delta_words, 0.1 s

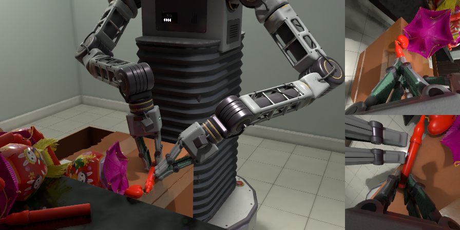R -57 436 873, 17 98 -6, -98 18 7, 18. L -31 429 804, -79 59 -16, -60 -80 5, 0. Camera 1132, 0 33 94, 100 1 0

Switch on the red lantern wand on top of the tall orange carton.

R right 0 close 8 L left 4 down 1 near 3 tipaway 0
